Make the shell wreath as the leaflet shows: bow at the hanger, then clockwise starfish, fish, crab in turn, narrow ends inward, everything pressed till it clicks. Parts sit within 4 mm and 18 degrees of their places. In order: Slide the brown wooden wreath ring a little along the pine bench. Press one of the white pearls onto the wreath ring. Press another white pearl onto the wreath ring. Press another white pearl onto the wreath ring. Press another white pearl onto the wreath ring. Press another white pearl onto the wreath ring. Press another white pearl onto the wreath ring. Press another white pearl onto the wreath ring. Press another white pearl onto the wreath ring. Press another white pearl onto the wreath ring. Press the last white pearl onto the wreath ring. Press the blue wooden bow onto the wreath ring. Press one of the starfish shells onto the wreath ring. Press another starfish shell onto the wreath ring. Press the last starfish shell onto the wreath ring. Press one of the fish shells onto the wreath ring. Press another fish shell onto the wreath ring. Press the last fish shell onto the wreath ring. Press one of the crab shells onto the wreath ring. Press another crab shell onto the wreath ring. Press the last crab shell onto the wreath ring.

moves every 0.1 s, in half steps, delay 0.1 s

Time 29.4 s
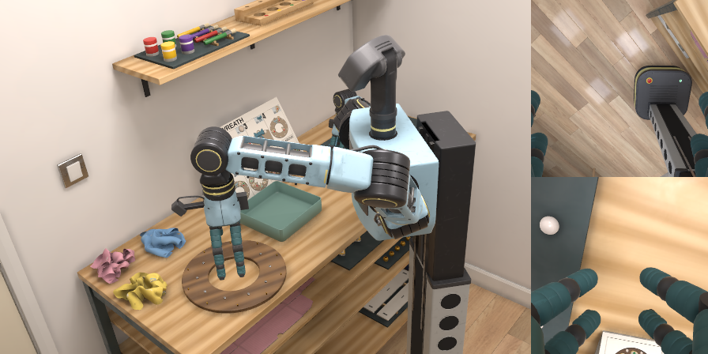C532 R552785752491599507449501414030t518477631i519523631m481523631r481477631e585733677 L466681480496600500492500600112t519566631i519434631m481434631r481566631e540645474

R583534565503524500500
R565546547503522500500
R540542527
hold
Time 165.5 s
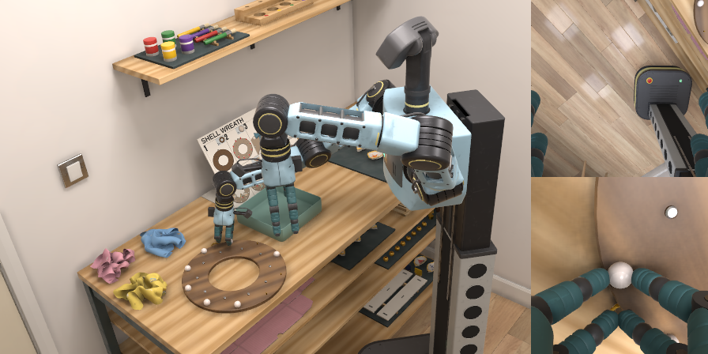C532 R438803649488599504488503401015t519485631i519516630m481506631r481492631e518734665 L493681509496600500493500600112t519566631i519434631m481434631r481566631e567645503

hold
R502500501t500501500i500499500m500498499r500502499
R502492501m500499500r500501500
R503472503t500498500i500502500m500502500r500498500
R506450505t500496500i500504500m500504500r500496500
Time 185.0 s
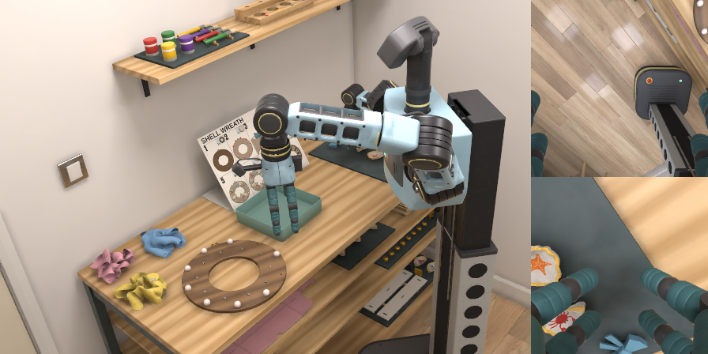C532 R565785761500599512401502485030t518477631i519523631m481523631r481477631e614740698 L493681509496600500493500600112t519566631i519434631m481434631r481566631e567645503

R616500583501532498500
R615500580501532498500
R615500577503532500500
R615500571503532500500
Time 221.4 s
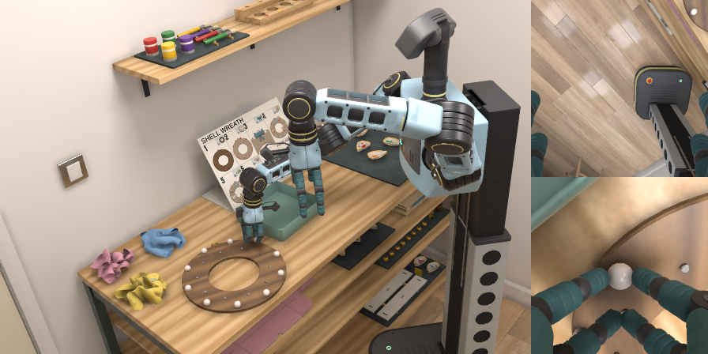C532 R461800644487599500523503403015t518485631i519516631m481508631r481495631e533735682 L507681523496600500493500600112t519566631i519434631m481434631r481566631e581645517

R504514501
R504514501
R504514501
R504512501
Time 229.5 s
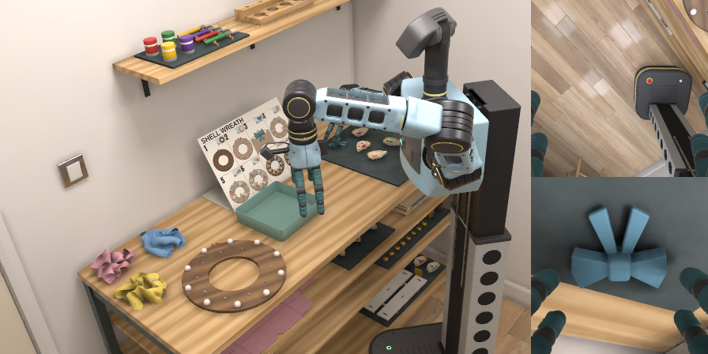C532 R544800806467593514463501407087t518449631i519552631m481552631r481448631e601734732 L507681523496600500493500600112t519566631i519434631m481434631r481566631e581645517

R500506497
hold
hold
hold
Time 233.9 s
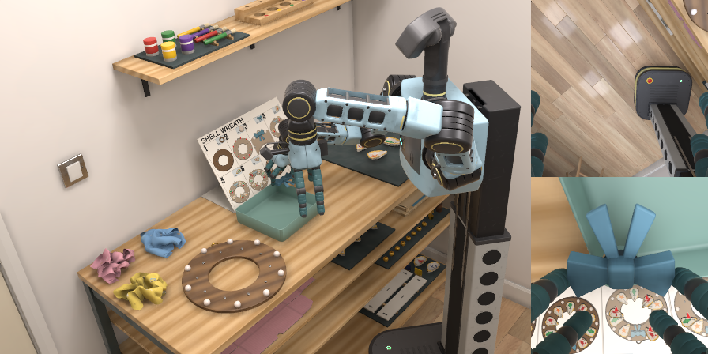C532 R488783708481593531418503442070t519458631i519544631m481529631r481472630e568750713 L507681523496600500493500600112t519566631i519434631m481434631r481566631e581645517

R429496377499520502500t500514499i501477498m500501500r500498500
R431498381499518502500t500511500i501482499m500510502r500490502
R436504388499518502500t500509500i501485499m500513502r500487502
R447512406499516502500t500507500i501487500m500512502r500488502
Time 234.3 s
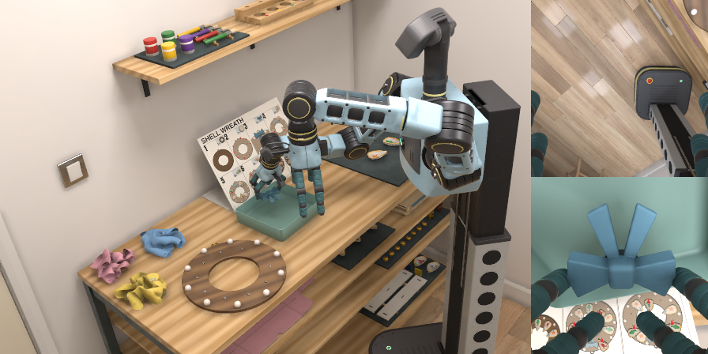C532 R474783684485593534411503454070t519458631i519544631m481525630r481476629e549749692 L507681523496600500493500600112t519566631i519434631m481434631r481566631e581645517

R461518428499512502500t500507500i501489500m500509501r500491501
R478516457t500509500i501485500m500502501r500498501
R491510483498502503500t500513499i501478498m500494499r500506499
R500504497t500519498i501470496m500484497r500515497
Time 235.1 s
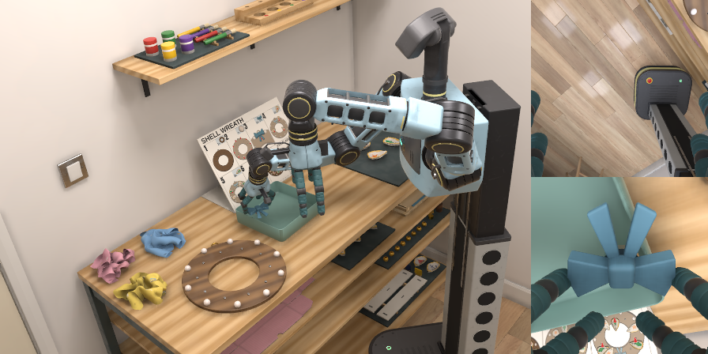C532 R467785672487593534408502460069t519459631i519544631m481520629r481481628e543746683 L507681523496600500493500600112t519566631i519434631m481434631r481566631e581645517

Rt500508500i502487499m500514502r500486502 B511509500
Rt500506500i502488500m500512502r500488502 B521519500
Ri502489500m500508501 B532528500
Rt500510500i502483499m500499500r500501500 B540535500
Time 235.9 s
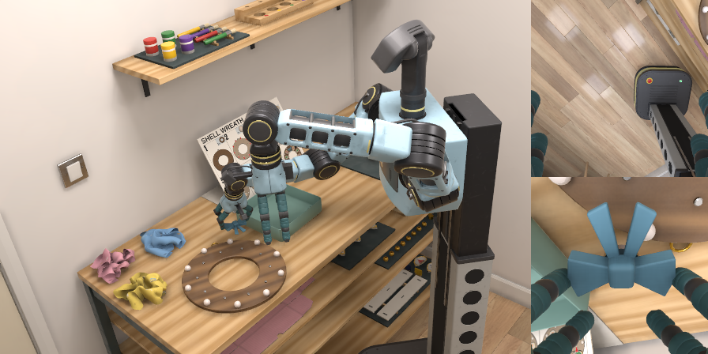C532 R446786650487593534408502460069t519459631i519545631m481526630r481475630e523746662 L486682501496600500493500600112t519566631i519434631m481434631r481566631e561645496

Rt500512499i502479498m500506501r500494501 B530525500
Rt500509500i502483499m500512503r500488503 B519516500
Rt500507500i502486499m500513502r500487502 B508507500
Rt500506500i502488500m500511502r500489502
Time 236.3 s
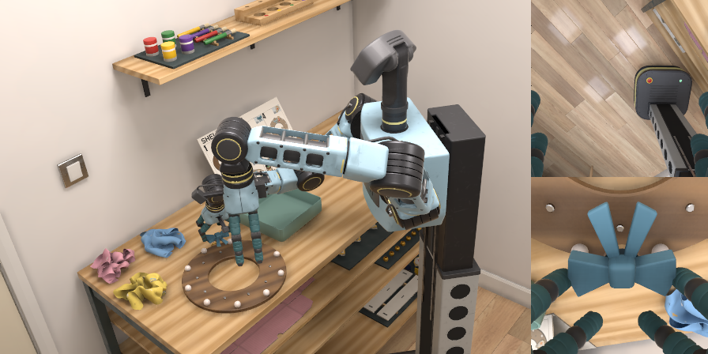C532 R434786637487593535408502460070t519459631i519545631m481526630r481475630e511746650 L473682488496600500493499600112t519566631i519434631m481434631r481566631e549645483

Ri502489500m500508501r500492501
Rt500509500i502483499m500501500r500499500
Rt500514499i502477498m500492499r500508499
Rt500519497i502469495m500483496r500517496
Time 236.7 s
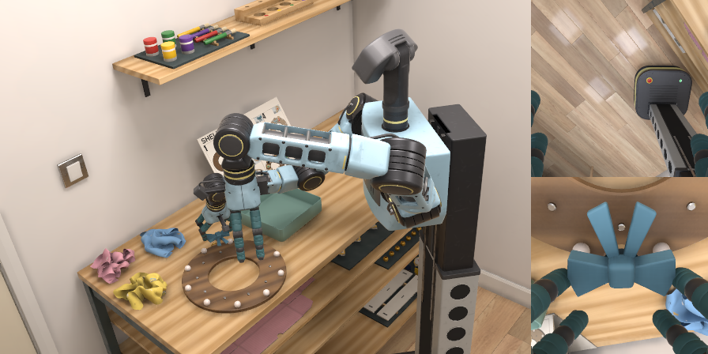C532 R435785639487593534408502460070t519458631i519545631m481534631r481467631e511746650 L475681490496600500493500600112t519566631i519434631m481434631r481566631e549645483

Rt500520497i502468495m500483496r500517496
Rt500518498i502472496m500491498r500509498
Rt500513499i502477498m500503501r500497501
R503498502t500510500i502482499m500511503r500489503
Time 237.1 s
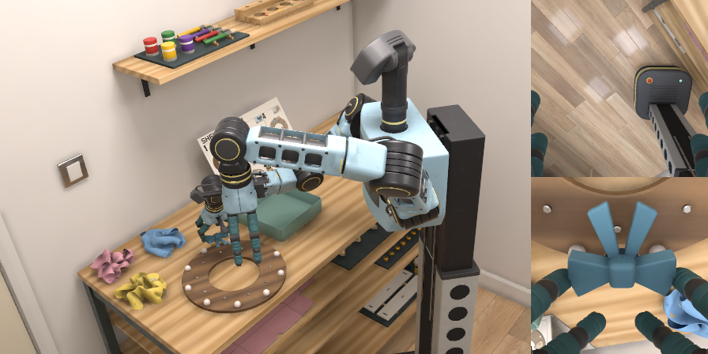C532 R435786638487593534408502460069t519459631i519544631m481519628r481482628e511746650 L474681489496600500493500600112t519566631i519434631m481434631r481566631e549645483

Rt500508500i503485500m500513503r500487503
Rt500507500i503487500m500512502r500488502
Rt500506500i502489500m500510501r500491501
R502508504t500507500i502488500m500505500r500495500
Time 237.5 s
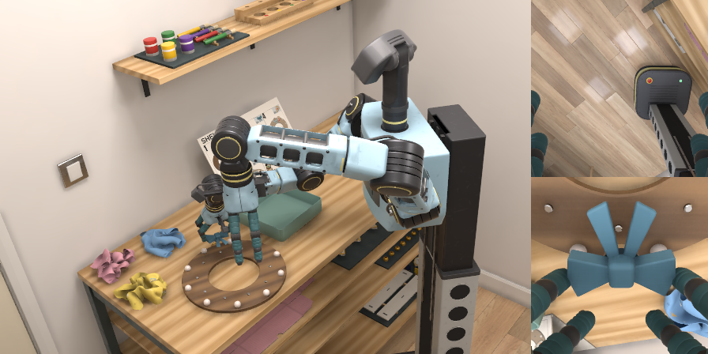C532 R435786638487593534408502460070t519458631i519545631m481532631r481470631e510746650 L474681489496600500493500600112t519566631i519434631m481434631r481566631e549645483

R501522508t500511499i502481499m500497499r500503499
R501534511500502500500t500516499i502474497m500487498r500512498
R501540508t500520497i502469495m500482496r500518496
R501534506t500519498i502469495m500486497r500514497
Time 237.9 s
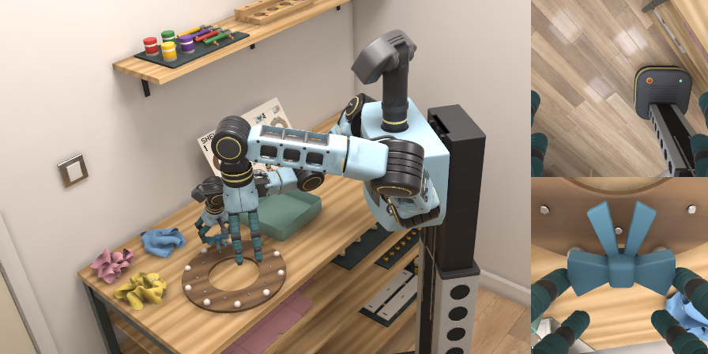C532 R434789639487593534408502460070t519459631i519544631m481531631r481470630e511746650 L474681489496600500493500600112t519566631i519434631m481434631r481566631e549645483

R503524502t500516498i502474497m500497499r500503499
Rt500512500i503480499m500507502r500493502
Rt500509500i503484499m500512503r500488503
R502500501t500507500i503486499m500513502r500487502
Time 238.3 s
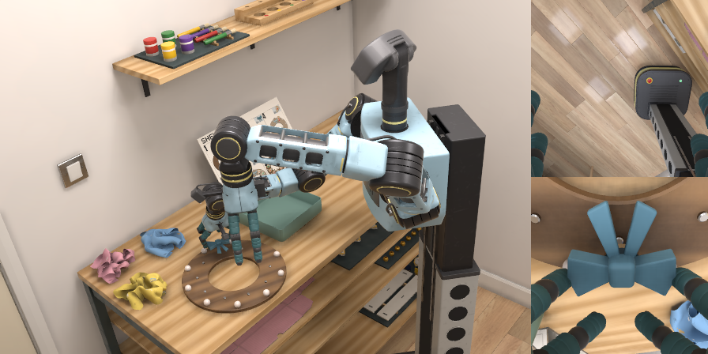C532 R434793639488593535408502461069t519459631i519544631m481521629r481480629e511747649 L474681489496600500493500600112t519566631i519434631m481434631r481566631e549645483

Rt500507500i503488500m500511501r500489501
Rt500506500i502489500
Rt500510499i502483499m500499500r500501500
Rt500515499i502476498m500490499r500510499
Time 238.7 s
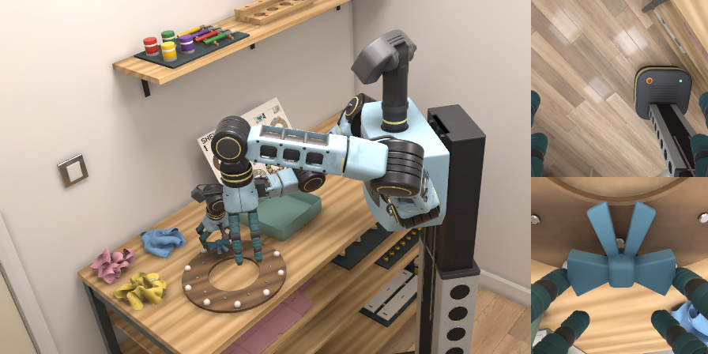C532 R434794639487593534408502461070t519458631i519545631m481535631r481467631e511747649 L474681489496600500493500600112t519566631i519434631m481434631r481566631e549645483

Rt500519498i502469496m500482497r500518497
R503498502i503469495
Rt500516499i503473497m500494499r500506499
Rt500513499i503479498m500506501r500494501
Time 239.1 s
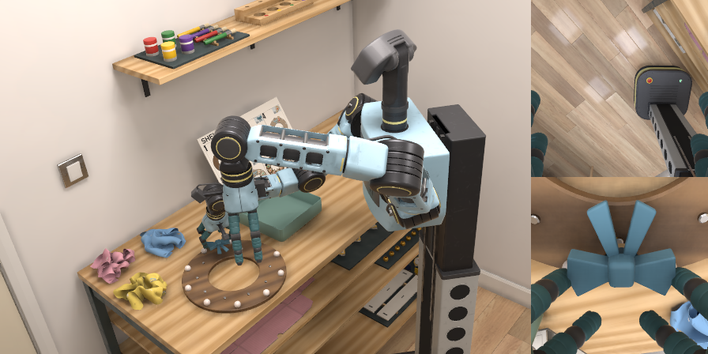C532 R434794639487593534408502461069t519459631i519544631m481519629r481482628e511747649 L474681489496600500493500600112t519566631i519434631m481434631r481566631e549645483

Rt500510499i503483499m500512502r500488502
Rt500508500i503486500m500513502r500487502
Rt500507500i503488500m500511502r500489502
Rt500507500i503489500m500508501r500492501
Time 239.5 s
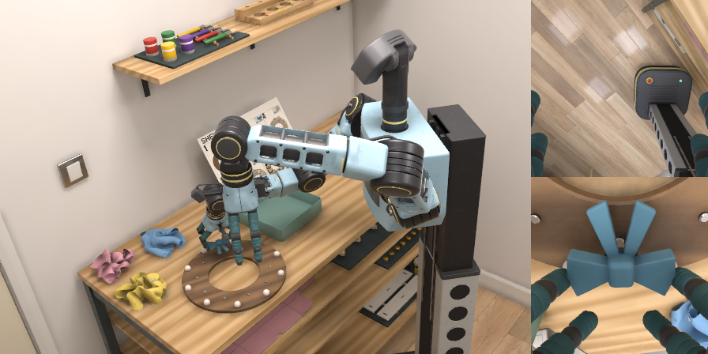C532 R434794640487593534408502461070t519458631i519544631m481528630r481473630e512747649 L474681489496600500493500600112t519566631i519434631m481434631r481566631e549645483

R502500504t500510500i503483499m500499500r500501500
R501502506494500498500t500514499i503477498m500491498r500509498
R500506510490500497500t500519497i503469495m500483496r500517496
R500508510487500497500t500519498i503470496m500486497r500514497
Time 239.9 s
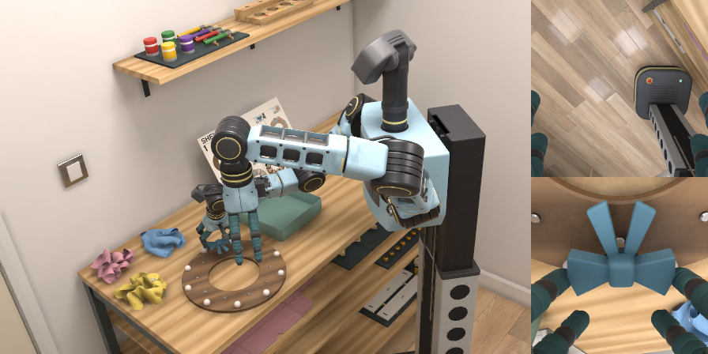C532 R434794640488594533408502461069t519459631i519544631m481529631r481472630e511747650 L474681489496600500493500600112t519566631i519434631m481434631r481566631e549645483

R500510510490500497500t500516498i503475497m500495499r500505499
R501512506t500511499i503480498m500506501r500494501
R500512503t500509500i503484499m500512503r500488503
R502514501t500507500i503487499m500513502r500487502
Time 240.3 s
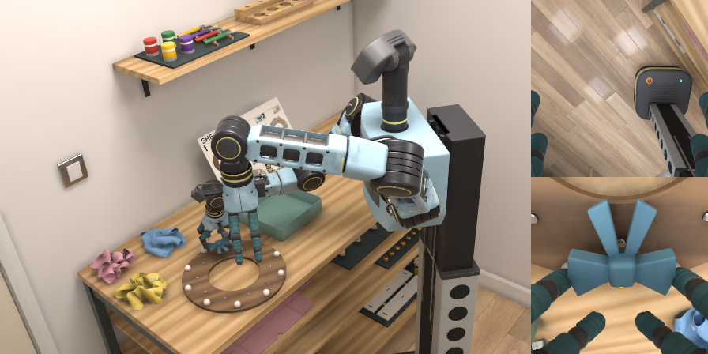C532 R434796641490595528408502461069t519459631i519544631m481521629r481480629e511747650 L474681489496600500493500600112t519566631i519434631m481434631r481566631e549645483

R502514501t500506500i503488499m500511501r500489501
R503514500t500507500i503488500m500506501r500494501
R503512500t500510500i503483499m500499500r500501500
R502512501t500514499i503476498m500490499r500510499
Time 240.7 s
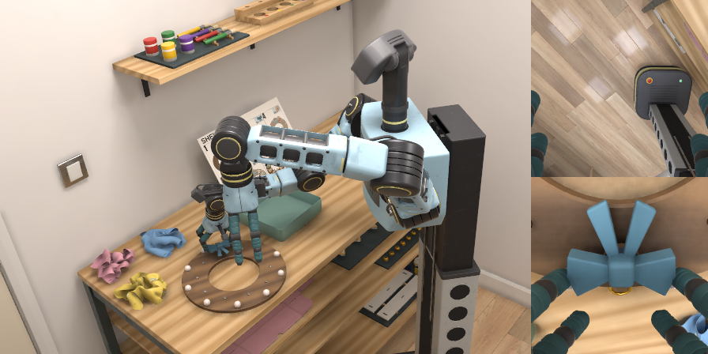C532 R434798641490595528408502461070t519458631i519545631m481535631r481467631e512747650 L474681489496600500493500600112t519566631i519434631m481434631r481566631e549645483

R502512501t500520497i503469495m500482496r500518496
R502512501t500519498i503470496m500486497r500514497
R503510500t500515498i503475497m500496499r500504499
R504508501t500511500i503480499m500507502r500493502
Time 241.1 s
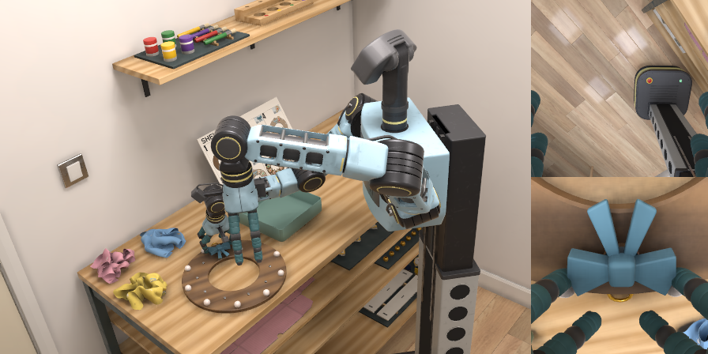C532 R434801641490595528408502461069t519459631i519544631m481520628r481481628e512747649 L474681489496600500493500600112t519566631i519434631m481434631r481566631e549645483

R502508501t500509499i503484499m500512502r500488502
R502508501t500507500i503487500m500512502r500488502
R502508501t500506500i503489500m500510501r500490501
Rt500507500i503489500
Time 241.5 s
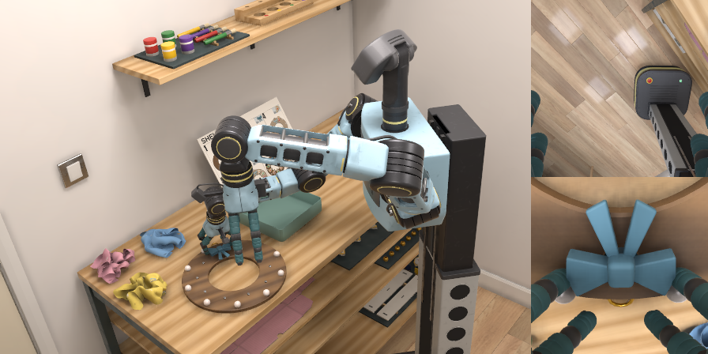C532 R434802641490595528408502461070t519458631i519544631m481531631r481470630e512747649 L475681489496600500493500600112t519566631i519434631m481434631r481566631e549645483

R500506503t500510500i503484499m500499500r500501500
Rt500514499i503478498m500491499r500509499
Rt500519498i503471496m500483497r500517497
R502500501i503472496m500487497r500513497
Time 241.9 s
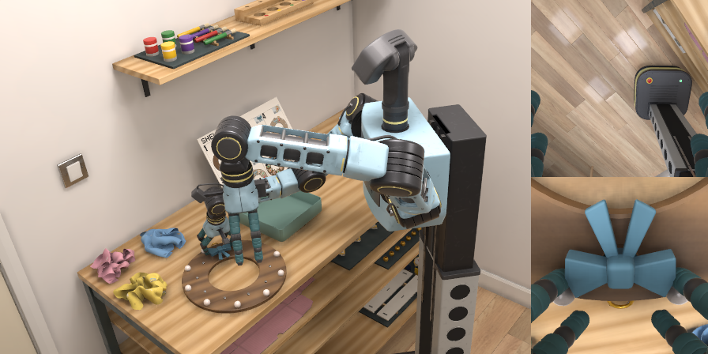C532 R434802641490595528408502461069t518458631i519543631m481530631r481471630e511747649 L474681489496600500493500600112t519566631i519434631m481434631r481566631e549645483

Ri503473496m500492498r500508498
Ri503473496
R502500501i503473496
Ri503473496
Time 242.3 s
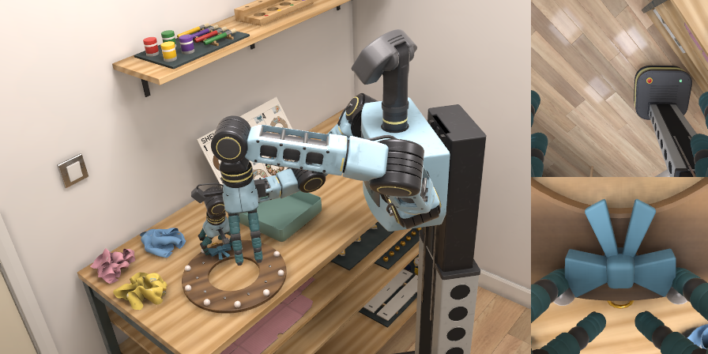C532 R434802641490595528408502461071t518458630i519544630m481519628r481482628e512747649 L474681489496600500493500600112t519566631i519434631m481434631r481566631e549645483

Ri503473496
Rt500510499i502485499
Rt500501500i500499500
Rt500498500i500502500m500502500r500498500
Rt500496500i500504500m500504500r500496500
Rt500492500i500508500m500515501r500485501
Rt500488500i500511500m500525502r500474502
Rt500494500i500506500m500523502r500476502
Rt500502500i500499500m500517501r500483501
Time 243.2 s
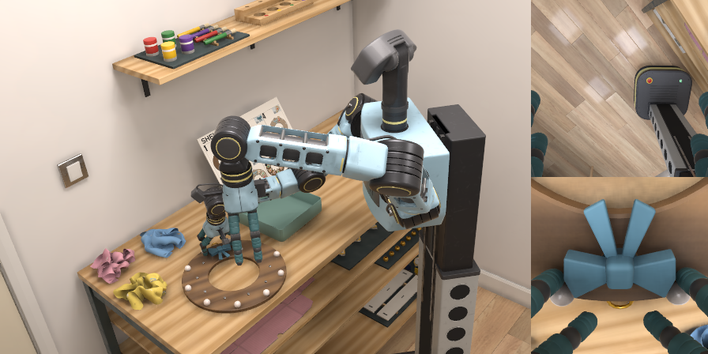C532 R434802641490595528408502461089t518448631i519553631m481535630r481465630e512747649 L474681489496600500493500600112t519566631i519434631m481434631r481566631e549645483

Ri500495501r500491501
Ri500495500
R502498501
R502496501
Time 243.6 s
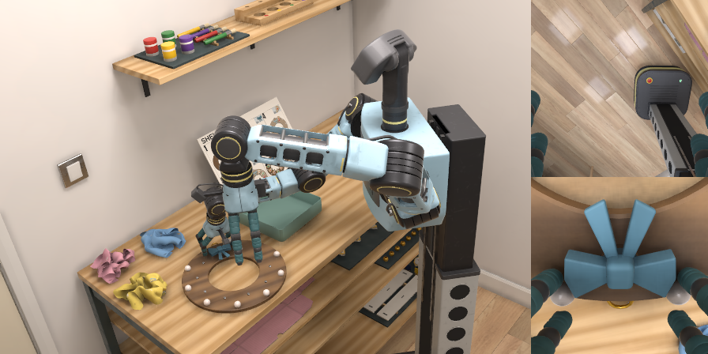C532 R434802641490595528408502461082t518452631i519549631m481547631r481453631e512747649 L474681489496600500493500600112t519566631i519434631m481434631r481566631e549645483

R500484503
R500462503
R505440509499504502500
R520422523497512500500
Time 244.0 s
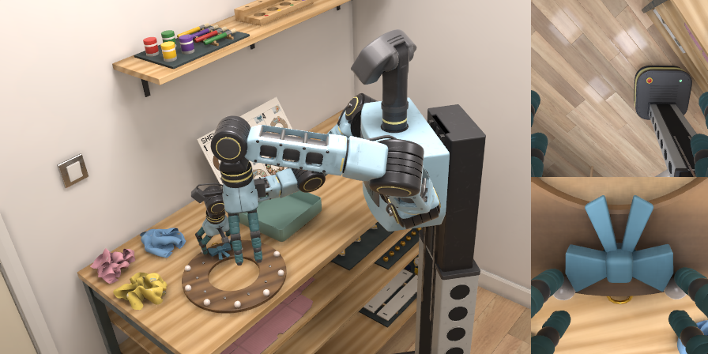C532 R434799641490595528408502461080t518452631i519548631m481547631r481452631e511747650 L474681489496600500493500600112t519566631i519434631m481434631r481566631e549645483

R542424546497520498500
R567440574495526496500
R584464593495530496500
R593484602495534496500
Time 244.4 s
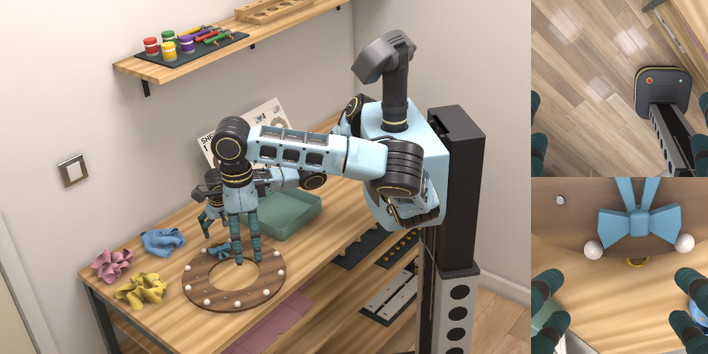C532 R439788647492596527405501469080t518452631i519548631m481548631r481452631e515748655 L474681489496600500493500600112t519566631i519434631m481434631r481566631e549645483

R596494605495536496500
R596498605495536496500
R597498603494534498500
R598498601494534498500
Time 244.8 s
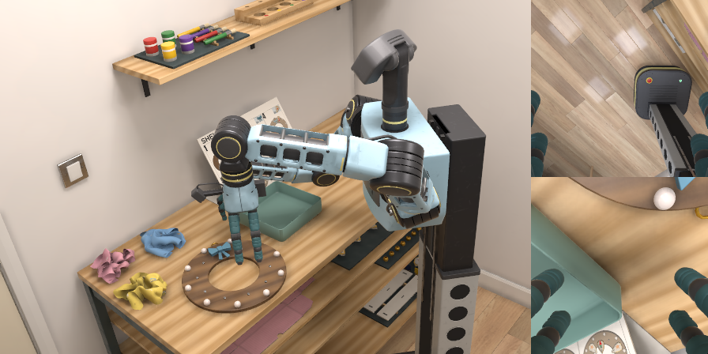C532 R456785665498597523400501490080t518452631i519548631m481548631r481452631e530754668 L474681489496600500493500600112t519566631i519434631m481434631r481566631e549645483

R601500601496534499500
R604500601497536498500
R606502598497536498500
R609500597494536498500
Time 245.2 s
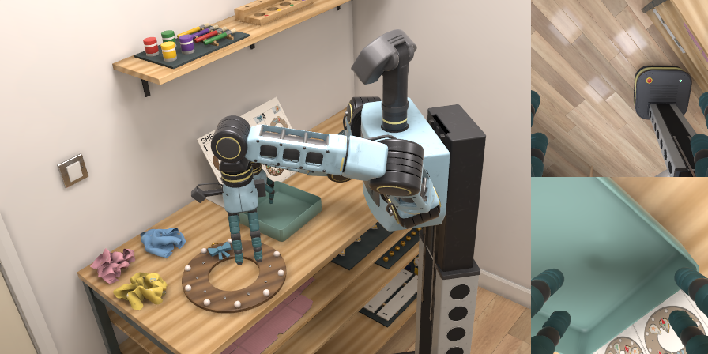C532 R473785682503598520401501510080t518452631i519548631m481548631r481452631e545756674 L474681489496600500493500600112t519566631i519434631m481434631r481566631e549645483

R609500597494534498500
R610498596496534499500
R609500594496534499500
R613502593496536499500
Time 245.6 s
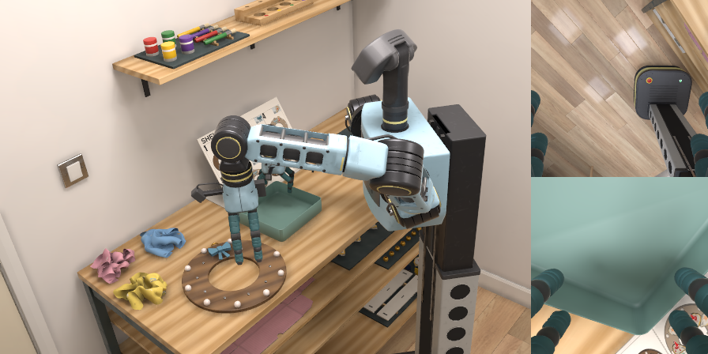C532 R488785695505599515404501527080t518452631i519548631m481548631r481452631e556756676 L474681489496600500493500600112t519566631i519434631m481434631r481566631e549645483

R613504593496536499500
R613502593497534500500
R613498593496534502500
R613496593496534502500
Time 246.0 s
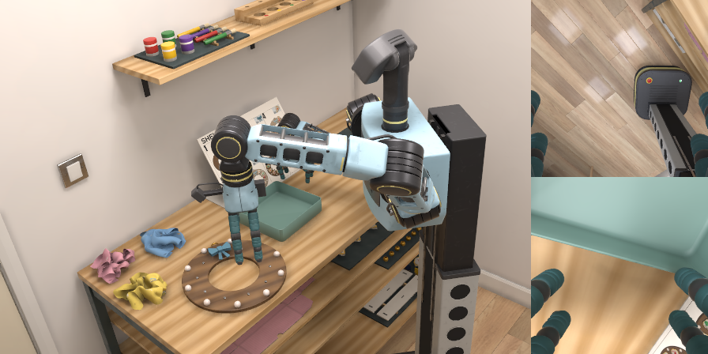C532 R508785713507599510412502548080t518452631i519548631m481548631r481452631e570755675 L474681489496600500493500600112t519566631i519434631m481434631r481566631e548645483

R614498588496534502500
R613502585497534500500
R616504582497536500500
R618502579496536502500
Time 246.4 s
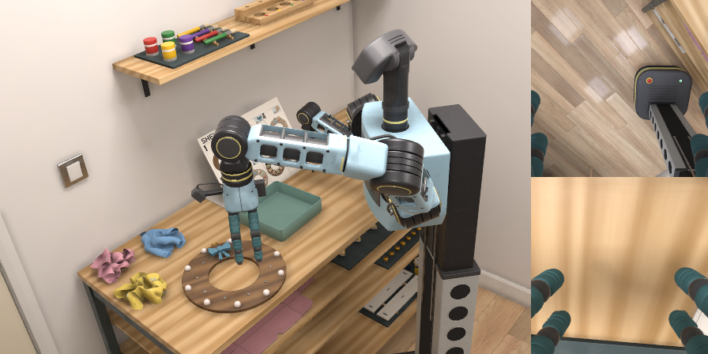C532 R526785727507600505423502564080t518452631i519548631m481548631r481452631e576753676 L474681489496600500493500600112t519566631i519434631m481434631r481566631e548645483

R621500579498536503500
R626500580498534503500
R626500580498534503500
R626498580498534503500
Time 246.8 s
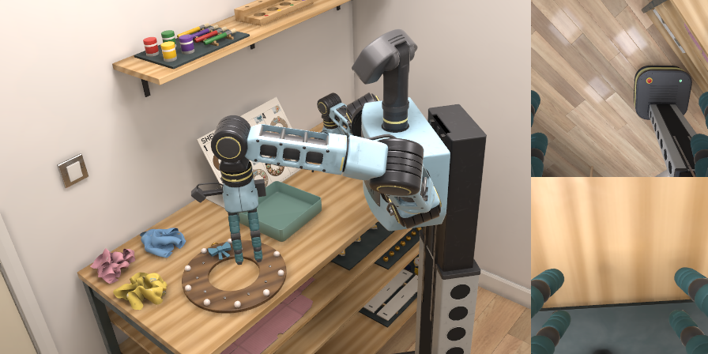C532 R546785740505600501438502578080t518452631i519548631m481548631r481452631e580750678 L474681489496600500493500600112t519566631i519434631m481434631r481566631e548645483

R624498579499534504500
R623500577499534504500
R621506573499534504500
R617514565500534503500
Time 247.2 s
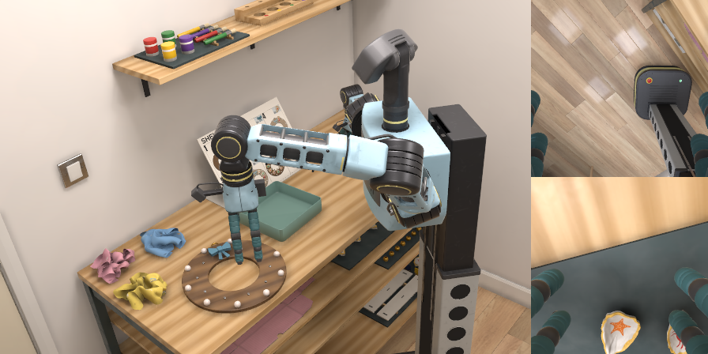C532 R565785754502600498454503589080t518452631i519548631m481548631r481452631e583744684 L474681489496600500493500600112t519566631i519434631m481434631r481566631e548645483

R604524555500532503500
R584534542502528501500
R557536528502522501500
R532526515
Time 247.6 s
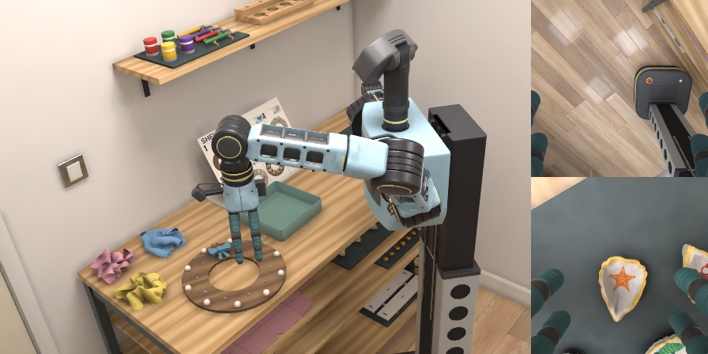C532 R581790763499600496471503596080t518452631i519548631m481548631r481452631e583738690 L475681490496600500493500600112t519566631i519434631m481434631r481566631e548645483

hold
hold
hold
hold
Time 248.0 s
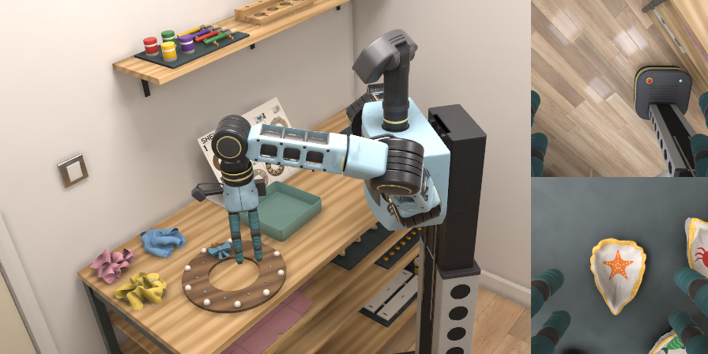C532 R584792764499600497474503597080t518452631i519548631m481548631r481452631e583738691 L474681490496600500493500600112t519566631i519434631m481434631r481566631e548645483

hold
hold
R501500496
hold
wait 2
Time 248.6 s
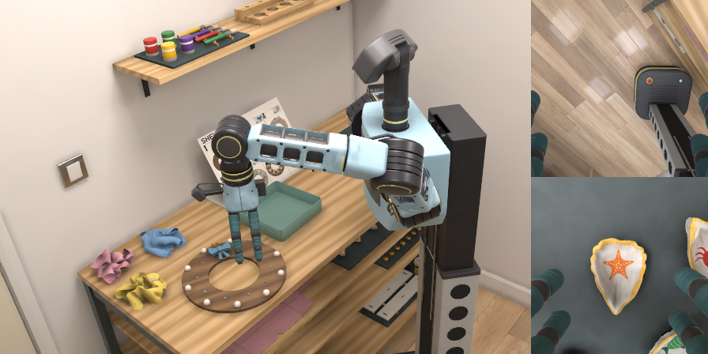C532 R584792764499600497474502597080t518452631i519548631m481548631r481452631e583738690 L474681490496600500493500600112t519566631i519434631m481434631r481566631e548645483

R502524497t500506500i500494500m500494500r500505500
R502548497
R502558497t500506500i500494500m500494500
R501550498t500505500i500494500m500495500r500505500
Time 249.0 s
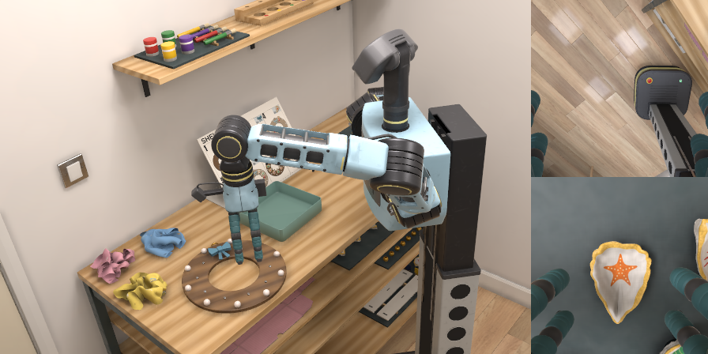C532 R584797764499600497474503597071t518457631i519544631m481543631r481456631e583739690 L475681489496600500493500600112t519566631i519434631m481434631r481566631e548645483

R501534498500500500500t500501500i500499500m500499500r500501500
R501520498t500505500i500492500m500492500r500507500
Rt500501500i500498500m500498500r500503500
R501502498500500500500t500505500i500492500m500492500r500507500
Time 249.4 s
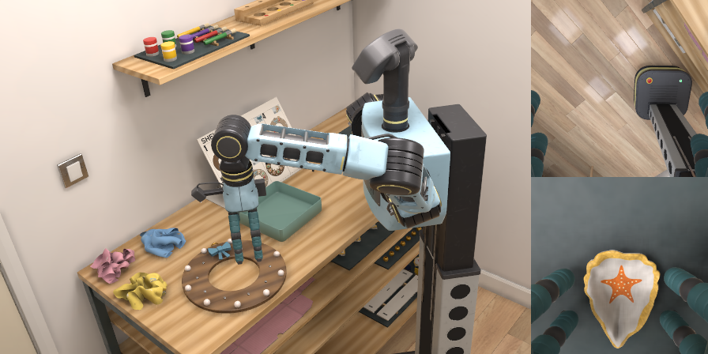C532 R584803764499600497474503597062t518461631i519539631m481539631r481460631e581739691 L474681490496600500493500600112t519566631i519434631m481434631r481566631e548645483

Rt500499500i500501500m500501500r500501500
Rt500499500r500499500
Rr500498500
hold
R501496498t500512500i500488500m500488500r500512500
R503494500r500512500
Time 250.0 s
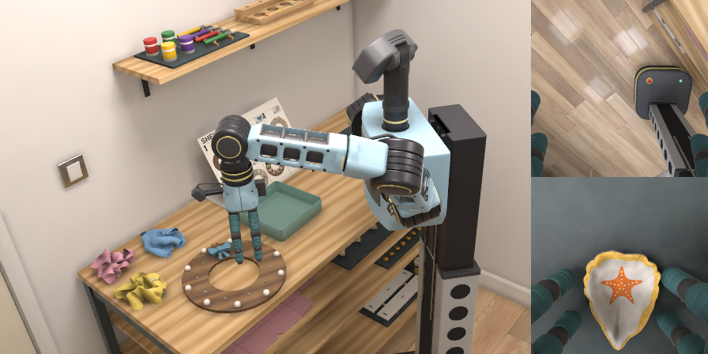C532 R584803764499600497474503597061t518461631i519538631m481538631r481462631e581739691 L474681490496600500493500600112t519566631i519434631m481434631r481566631e548645483

Rt500512500i500488500m500488500r500512500
Rt500499500i500501500m500488500r500513500
R500498500t500502500i500496499m500499500r500502499
Rt500506499i500490498m500496499r500505498
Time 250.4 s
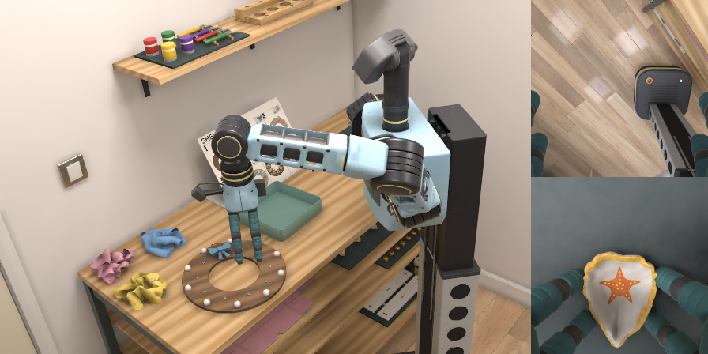C532 R584803764499600497474503597049t518468631i519533632m481525631r481475632e581739691 L474681490496600500493500600112t519566631i519434631m481434631r481566631e548645483

Rt500508499i500488498m500495498r500505498
Rr500506498
hold
hold
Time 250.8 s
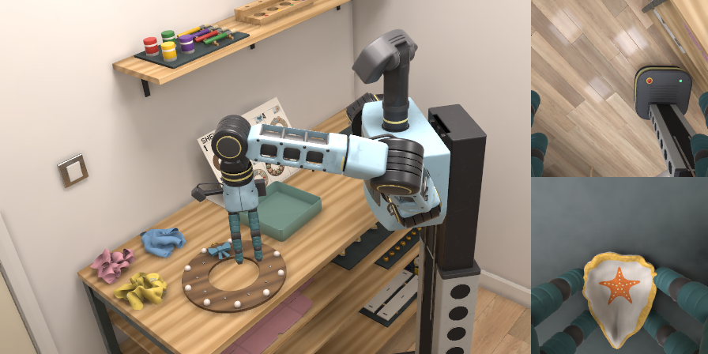C532 R584803764499600497474503597047t518469631i519532631m481525631r481476631e581739691 L474681490496600500493500600112t519566631i519434631m481434631r481566631e548645483

R501480498r500504499
R501458498
R493432492500498500500
R480418484500496500500
